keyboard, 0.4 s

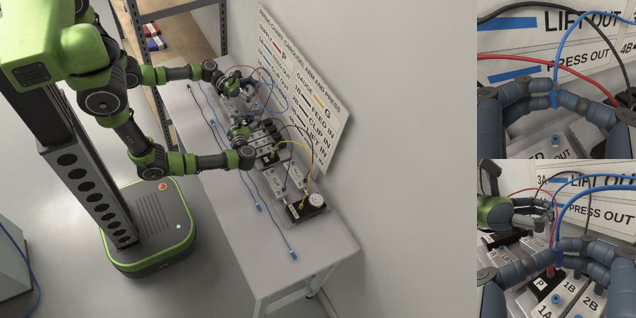R 48 1163 969, 36 9 93, 93 -9 -36, 3, tips 0 -9 126, 12 11 130, -12 12 131. L 92 1164 1098, 99 13 -5, -7 9 -99, 3, tips 0 8 126, 12 -12 131, -12 -12 131. Base. Camera 2105, 0 84 54, 100 0 0

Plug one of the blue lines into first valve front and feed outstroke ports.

R> a3 f39 s1 i1 q1 x3 L> a4 f39 l3 x3
